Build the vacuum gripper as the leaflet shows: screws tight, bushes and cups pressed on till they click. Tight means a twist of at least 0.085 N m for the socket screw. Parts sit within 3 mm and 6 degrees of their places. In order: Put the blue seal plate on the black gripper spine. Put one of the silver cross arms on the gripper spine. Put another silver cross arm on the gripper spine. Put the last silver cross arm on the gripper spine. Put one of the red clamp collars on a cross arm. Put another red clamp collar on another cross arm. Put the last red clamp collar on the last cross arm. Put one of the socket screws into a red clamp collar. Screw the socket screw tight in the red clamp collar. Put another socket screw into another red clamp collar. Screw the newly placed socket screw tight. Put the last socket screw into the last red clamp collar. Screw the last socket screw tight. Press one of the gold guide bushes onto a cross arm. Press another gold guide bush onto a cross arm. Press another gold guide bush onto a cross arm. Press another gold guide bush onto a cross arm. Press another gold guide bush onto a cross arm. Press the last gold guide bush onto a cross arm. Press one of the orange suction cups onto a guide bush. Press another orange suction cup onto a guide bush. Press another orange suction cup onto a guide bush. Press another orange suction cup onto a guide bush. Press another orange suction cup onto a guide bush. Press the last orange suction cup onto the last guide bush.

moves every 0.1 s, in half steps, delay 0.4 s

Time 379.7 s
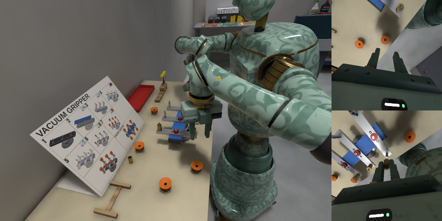C533 R535598425500600500563501578017e522556496 L523596354500600500599500513038e574555305

R502518501
R502524501
R502532501e501530503
R500530500
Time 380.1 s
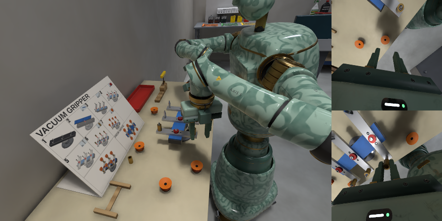C533 R535606426499600501563499578017e522561496 L523596354500600500599500513038e574555305

R500526500
R502522501
R502522501
hold
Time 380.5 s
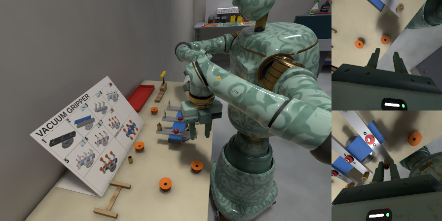C533 R535612426499600501563500578017e523565496 L523596354500600500599500513038e574555305

hold
hold
R502512501
R502506501
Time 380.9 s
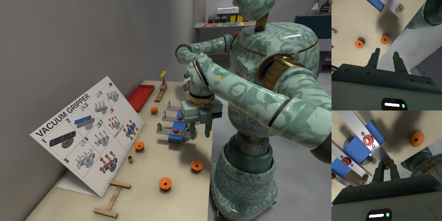C533 R535615426499600501563500578017e523568497 L523596354500600500599500513038e574555305

R502500501
R502496501
R502494501
hold
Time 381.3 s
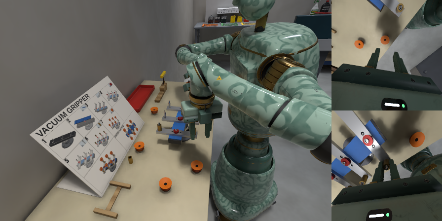C533 R535615426499600501563500578016e523568497 L523596354500600500599500513038e574555305

hold
R502494501500500500521
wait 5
R500500500
hold
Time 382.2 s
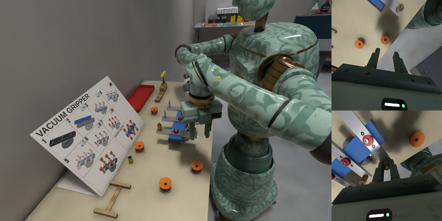C533 R535615426499600501563500578016e523568497 L523596354500600500599500513038e574555305

R500488500 L493502502500496500500
R502466501 L476508506500488500500
R500448504 L458514510500480500500
R495436513 L439520513500472500500
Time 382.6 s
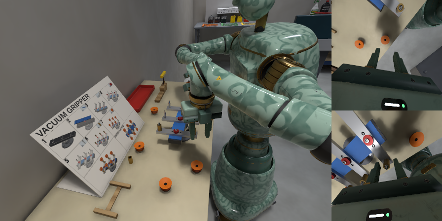C533 R535614426499600501563500578037e523567497 L523596354500600500599500513038e574555305

R487438536 L428524516500468500500
R477448566 L425524517499466502500
R473462588 L425524517499466502500
R474474597 L423524516499466502500
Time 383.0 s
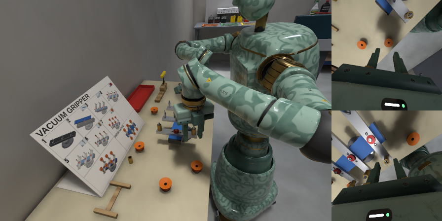C533 R535606427499600501563500578037e522563497 L516598355500600500597500524038e569554306

R475484600 L423526516499464502500
R478490603 L425526517501464503500
R484492605501500498500e537500600 L426524515501466503500
R486494604e544504598 L424524514499466502500
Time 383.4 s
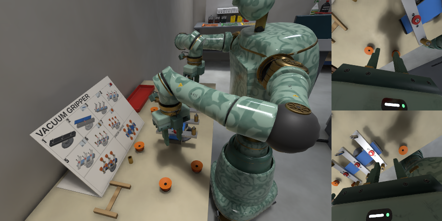C533 R529596442499600500563500578037e523555510 L500604359501600500588499548038e556553312

R491498603 L423524516499466502500
R495500605 L423526516499464502500
R498500606 L426524515501464503500e451504556
R503500606 L426522515501466503500
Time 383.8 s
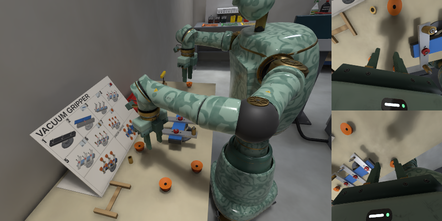C533 R525593465499600500563501578037e529553533 L483610362501600500572499570038e544554321

R507502605 L436518512499472504500
R512504605 L453514510499480504500
R516506604501500498500 L473508505499486502500
R521506604 L490502503
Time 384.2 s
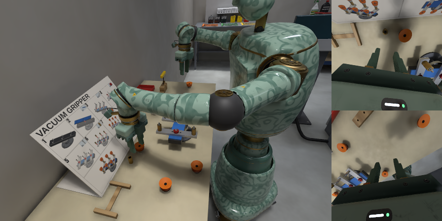C533 R523593488499600500563501578037e543553554 L466616365501600500550499586038e532555333

R523506603
R527506600
R526508585
R519506563
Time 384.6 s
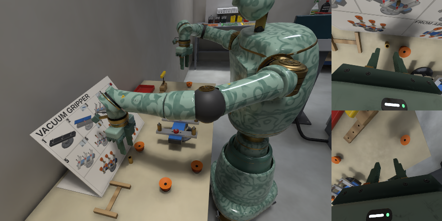C533 R526594511500600499563501578037e563554569 L457619367501600500538500593038e525557344

R511504538
R505502515
R503500503
hold
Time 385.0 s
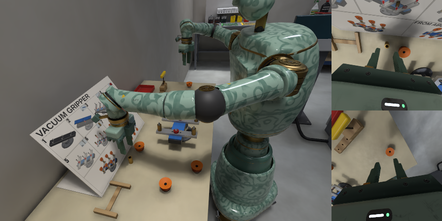C533 R531595531500600499563501578037e583556577 L457619367500600500538500593038e525557344

hold
hold
hold
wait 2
L502524501
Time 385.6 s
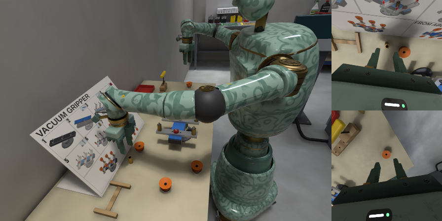C533 R532596534500600500563500578037e588557578 L457619367500600500538500593038e525557344

L501550503501502503500
L502564501
L502564501
L502550501
L502532501
L500516500
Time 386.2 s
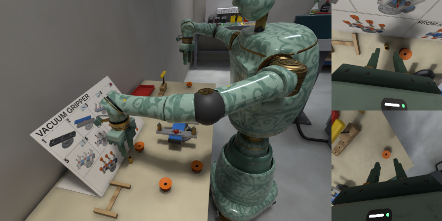C533 R532596534500600500563500578037e588557578 L457624368500600500538500592038e525560344

hold
hold
hold
L503498499500500500462
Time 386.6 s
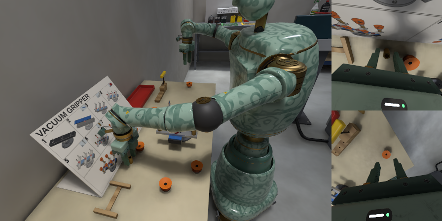C533 R532596534500600500563500578037e588557578 L457636368499600500539500592038e525566345

hold
hold
hold
L500486500
L502466501
